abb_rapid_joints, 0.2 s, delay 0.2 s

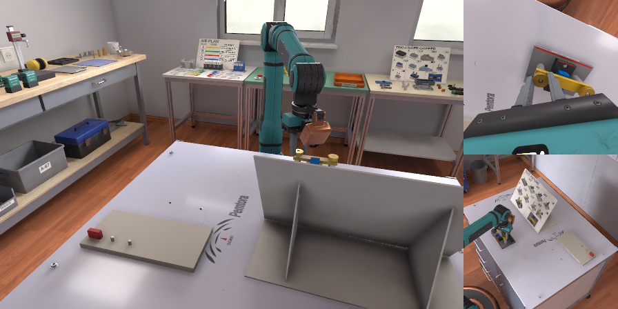R joints -21 -12 111 0 81 -13, 504 167 91, 0 0 -100, -56 83 0, 28. Base. Camera 1367 232 520, -84 -28 -47, -31 95 0
MoveAbsJ [-20.6,-11.7,111.0,0.0,80.8,-13.5], vmax, fine, tool0;
g_MoveTo 28.3;
Set_base [0.0,0.0,0.0];

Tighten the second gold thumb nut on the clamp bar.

MoveAbsJ [-20.5,-11.7,111.0,0.2,80.7,49.2], vmax, fine, tool0;
g_MoveTo 18.4;
